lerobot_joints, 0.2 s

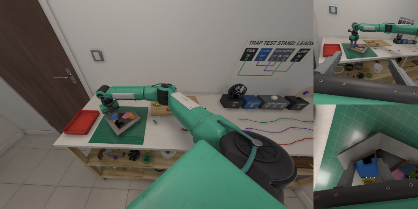R joints 77 20 -85 66 -101 86 49, 719 -116 890, 0 0 -100, -6 -100 0, 51. L joints -12 34 51 125 127 -87 137, 363 393 1134, 43 -90 -7, -90 -43 2, 110. Torso joints 654. Base. Head -37 41. Camera 121 -50 1453, 60 -46 -66, -61 -79 0
{"right_j1.pos": 77.3, "right_j2.pos": 19.8, "right_j3.pos": -84.9, "right_j4.pos": 65.6, "right_j5.pos": -101.3, "right_j6.pos": 85.7, "right_j7.pos": 49.2, "right_grip.pos": 46, "left_j1.pos": -11.8, "left_j2.pos": 34.4, "left_j3.pos": 51.0, "left_j4.pos": 125.1, "left_j5.pos": 127.0, "left_j6.pos": -86.7, "left_j7.pos": 136.6, "left_grip.pos": 100, "t1.pos": 653.7, "forward.pos": 0.0, "left.pos": 0.0, "turn_left.pos": 0.0, "pan.pos": -37.4, "tilt.pos": 40.9}

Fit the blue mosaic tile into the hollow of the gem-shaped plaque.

{"right_j1.pos": 77.2, "right_j2.pos": 20.0, "right_j3.pos": -84.8, "right_j4.pos": 65.8, "right_j5.pos": -101.4, "right_j6.pos": 85.3, "right_j7.pos": 49.2, "right_grip.pos": 60, "left_j1.pos": -11.8, "left_j2.pos": 34.4, "left_j3.pos": 51.1, "left_j4.pos": 125.1, "left_j5.pos": 127.0, "left_j6.pos": -86.7, "left_j7.pos": 136.6, "left_grip.pos": 100, "t1.pos": 653.6, "forward.pos": 0.0, "left.pos": 0.0, "turn_left.pos": 0.0, "pan.pos": -37.4, "tilt.pos": 40.9}
